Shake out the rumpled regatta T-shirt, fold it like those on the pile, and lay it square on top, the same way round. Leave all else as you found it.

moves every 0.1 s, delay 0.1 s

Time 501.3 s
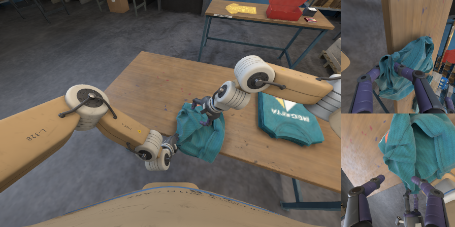C554 R528621333479591536546541421060t500461646i500538647e594555297 L505651319532568566525427564003t500494643i500475645e443564298 E500554

hold
hold
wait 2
R497502505500498499500e498497502
R495507511499496499500e495492504
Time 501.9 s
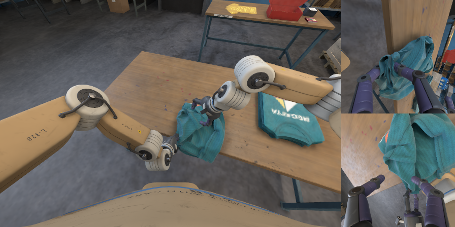C554 R528621333479591536546541422060t500461646i500538647e594555297 L505651319532568566525427564003t500494643i500475645e443564298 E500554

R493512517498494499500e492492505
R492515521498493499500
R491516524499492498500
R490517525499492498500
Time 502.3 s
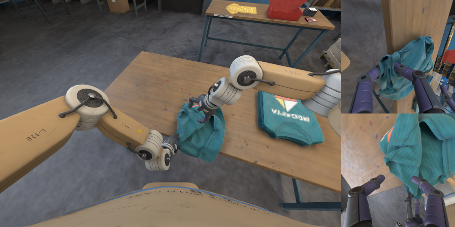C554 R526627341478593531554538425060t500461646i500538647e589553299 L505651319532568566525427564003t500494643i500475645e443564298 E500554

R489517525498492499500
R490517525498492499500
R490515522499493499500
R492510515500496499500
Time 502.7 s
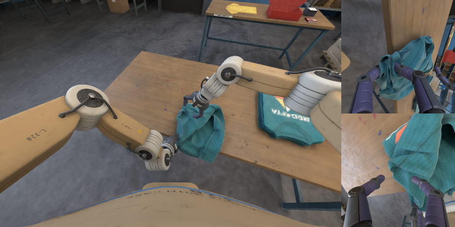C554 R522635352477594525563534430060t500461646i500538647e578554302 L505651319532568566525427564003t500494643i500475645e443564298 E500554

R495504508501498499500
hold
hold
hold
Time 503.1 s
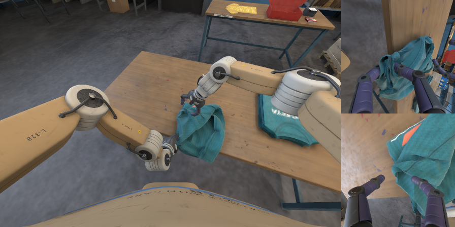C554 R520637355477594525566534432060t500461646i500538647e575554302 L505651319532568566525427564003t500494643i500475645e443564298 E500554

R500499498500500500500
Re497509498
Re496517496
R499499498e495521494
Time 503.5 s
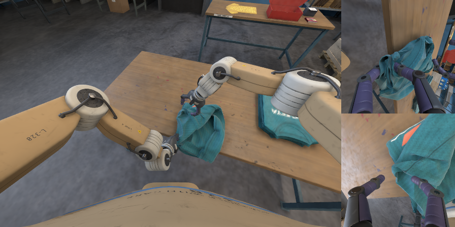C554 R520637355477594525565534432060t500461646i500538647e575558301 L505651319532568566525427564003t500494643i500475645e443564298 E500554

Re493521494
Re492520493
Re491519493
Re491519492
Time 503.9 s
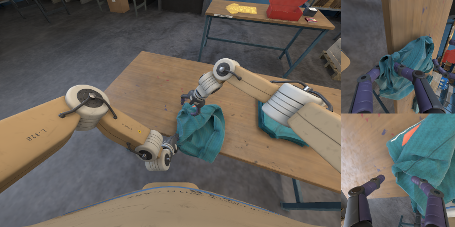C554 R520637355477594524566534432060t500461646i500538647e572567298 L505651319532568566525427564003t500494643i500475645e443564298 E500554

Re490518492
Re489517492
Re489516492
Re488516491
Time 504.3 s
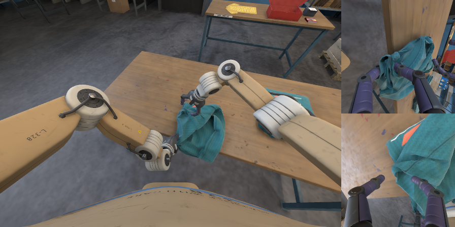C554 R520637355477594524566533432060t500461646i500538647e569574295 L505651319532568566525427564003t500494643i500475645e443564298 E500554

Re487515490
Re486515489
R498499500e486512491
R494502502499503498500e486502498
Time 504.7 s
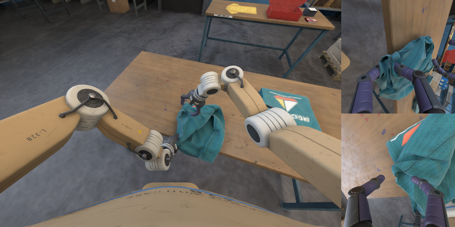C554 R520637355477594524566533432060t500461646i500538647e563581290 L505651319532568566525427564003t500494643i500475645e443564298 E500554

R490504505497506497500e486490506
R487506508495509495500e481480511
R487507510494511494500
R491510507495510495500
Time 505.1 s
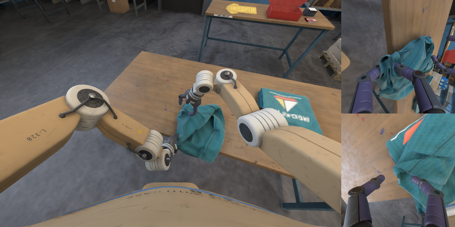C554 R516640358483597520560526425060t500461646i500538647e556574294 L505651319532568566525427564003t500494643i500475645e443564298 E500554

R496512504497507496500
R500515502
R501516501
R501514501
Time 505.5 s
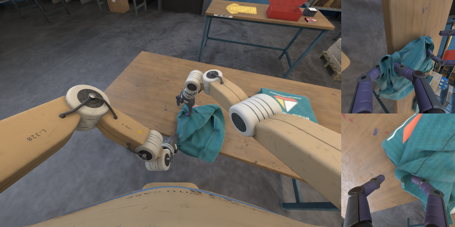C554 R515647360489598516555519419060t500461646i500538647e550568296 L505651319532568566525427564003t500494643i500475645e444564298 E500554

R501510500
R501504499
R500500498
hold
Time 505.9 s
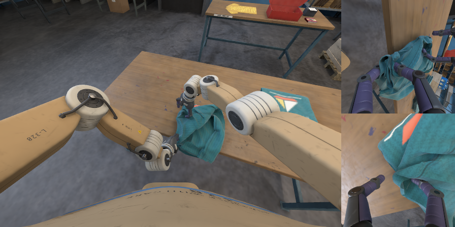C554 R515651361489598516555519419060t500461646i500538647e548567296 L505651319532568566525427564003t500494643i500475645e444564298 E500554

hold
hold
hold
R501497496
hold
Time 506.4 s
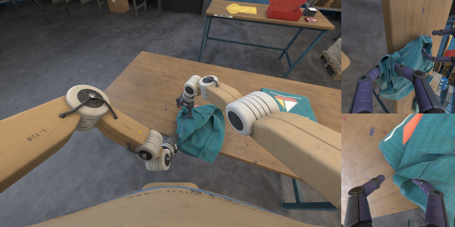C554 R515651361489598517555520419060t500461646i500538647e548567296 L505651319532568566525427564003t500494643i500475645e444564298 E500554

hold
R501498496
hold
hold
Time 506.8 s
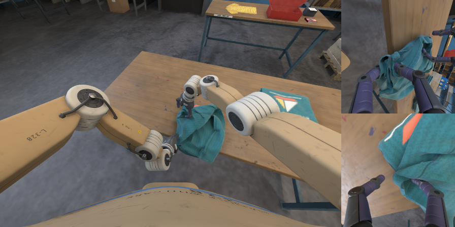C554 R515651361489598517555520419060t500461646i500538647e549567296 L505651319532568566525427564003t500494643i500475645e444564298 E500554

Rt500501501i500499500
R501499496t500505501i500495500
R502500495t500505500
R502501495t500505500i500495500
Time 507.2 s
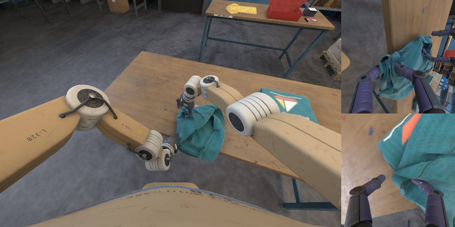C554 R515651361489598517555520419054t500465646i500535647e549568295 L505651319532568566525427564003t500494643i500475645e444564298 E500554

R502501495t500505500i500495500
Rt500505500i500495500
Rt500505500i500495500
R501498498t500505500i500495500
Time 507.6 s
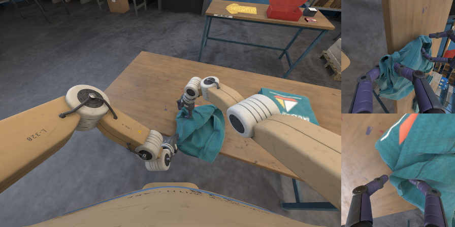C554 R516652360489598517555520419043t500471646i500530647e550569295 L505651319532568566525427564003t500494643i500475645e443564298 E500554

Rt500505500i500495500
Rt500505500i500495500
Rt500505500i500495500
Rt500505500i500495500
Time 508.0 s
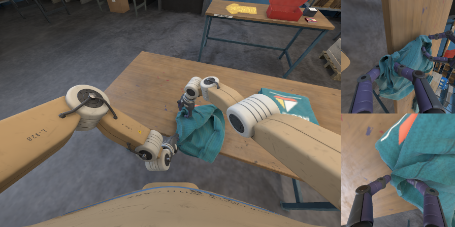C554 R516652360489598517555520419031t500477646i500525647e550569295 L505651319532568566525427564003t500494643i500475645e444564298 E500554

Rt500505500i500495500
Rt500505500i500495500
Rt500505500i500495500
Rt500505500i500495500
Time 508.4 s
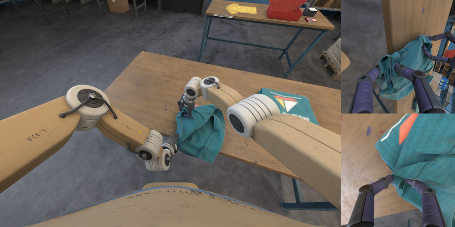C554 R516652360489598517555520419020t500483646i500519647e550569295 L505651319532568566525427564003t500494643i500475645e444564298 E500554

Rt500505500i500495500
Rt500505500i500495500
Rt500505500i500494500
Rt500505500i500494500
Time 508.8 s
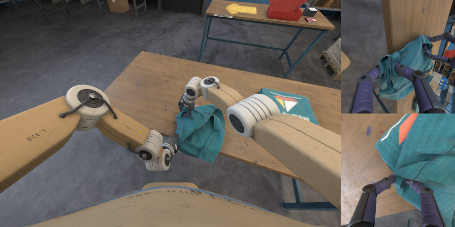C554 R516652360489598517555520419009t500489646i500515647e550569295 L505651319532568566525427564003t500494643i500475645e444564298 E500554

Rt500506500i500494500
Rt500506499i500493499
Rt500506499i500493499
Rt500506499i500492499
Rt500506497i500489496
Rt500516491i500475487
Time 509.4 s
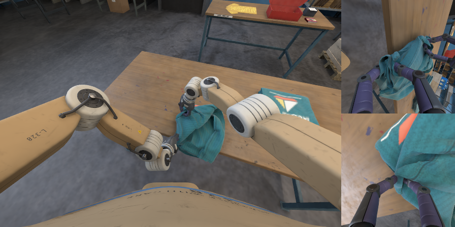C554 R516652360489598517555520419002t500493647i500512649e550569295 L505651319532568566525427564003t500494643i500475645e444564298 E500554

Rt500525485i500463477
Rt500528484i500461475
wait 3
Re497493503
Re495487505
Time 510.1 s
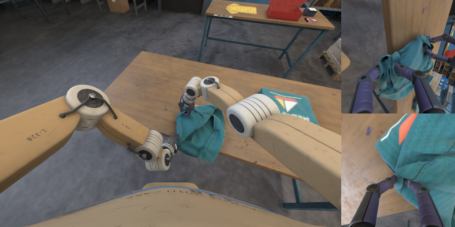C554 R516652360489598517555520419001t500493647i500511648e549568296 L505651319532568566525427564003t500494643i500475645e443564298 E500554

R499493497501500500500e494481506
R500484496502501501500e497480507
R502474495504502502500e511489507
R506471488502502502500
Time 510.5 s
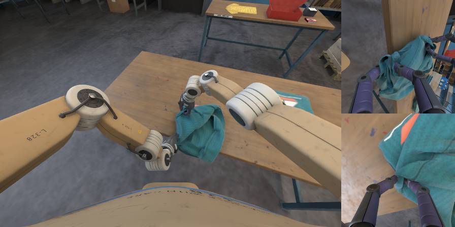C554 R516647361488597521554524419001t500493647i500511648e550562298 L505651319532568566525427564003t500494643i500475645e444564298 E500554

R508471480500502502500
R509471481501503503500
R509471483503503503500
R511471483504504502500e528504499
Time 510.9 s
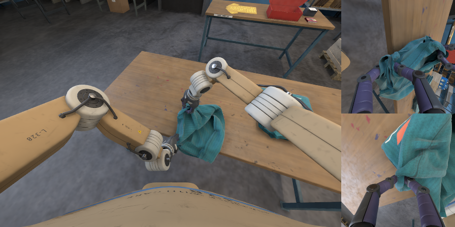C554 R518636354486596525550528418001t500493647i500511648e565567298 L505651319532568566525427564003t500494643i500475645e443564298 E500554

R511470482504505502500e530489504
R510471480503505502500e530475508
R511473477502506502500e531470507
R513475475502506502500e529468505
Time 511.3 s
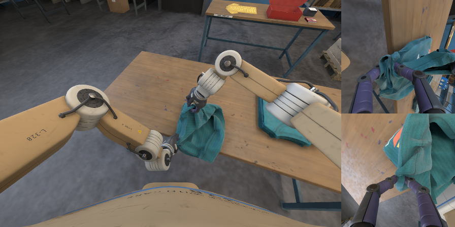C554 R523624347486594532542535416001t500493647i500510648e579560300 L505651319532568566525427564003t500494643i500475645e443564298 E500554

R515477473503506502500e528471502
R515482472503506502500e526476499
R514489472503507502500e521481498
R513494472504508502500e516482498
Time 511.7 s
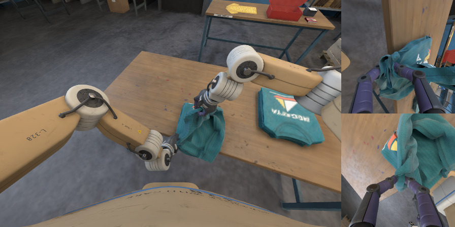C554 R530617337486591538533541415001t500493647i500510648e590550300 L505651319532568566525427564003t500494643i500475645e443564298 E500554

R513499472504508502500e511483498
R514501471504509502500e508483499
R515504469505510501500e500484502
R516507467505510501500e492486504
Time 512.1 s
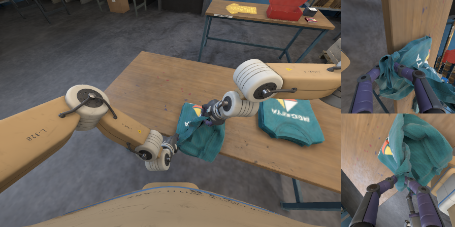C554 R536619326490588546520547414001t500493647i500510648e593544300 L505651319532568566525427564003t500494643i500475645e443564298 E500554

R514509468504509501500e484486507
R511510473503507501500e478487507
R507507481502505500500e477489506
R502503490501503500500e485494503
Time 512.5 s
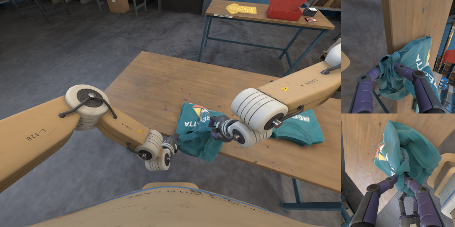C554 R542622315493585552511552416001t500493647i500510648e585538303 L505651319532568566525427564003t500494643i500475645e443564298 E500554

hold
hold
hold
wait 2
R498499499
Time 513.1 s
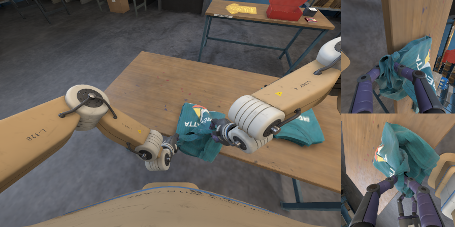C554 R542623315493585552510552415001t500493647i500510648e583537303 L505651319532568566525427564003t500494643i500475645e443564298 E500554

R498499500
hold
hold
hold
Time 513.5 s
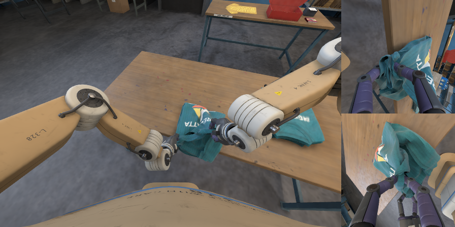C554 R541623315493585552510552415001t500493647i500510648e583537303 L505651319532568566525427564003t500494643i500475645e443564298 E500554

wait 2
R498498499 L499498500
R497498501 L498498501 B498500498
R496498503 L497499502500499500500 B497500496
R496498504500499500500 L496499503 B495501494
R495499506500498500500 L495499506500498500500 B494501492
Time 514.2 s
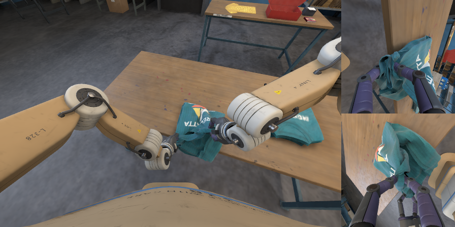C554 R540623317493585552511552415001t500493647i500510648e584538302 L505651320531568566524427564003t500494643i500475645e443563298 E500554

R493499509500498500500 L493498508500498500500 B492501490
R492498511500498500500 L492498509500497500500 B491501488
R491498512500497500500 L491498510501497500500 B490501486
R491498514501497500500 L491498511501497500500 B488501485
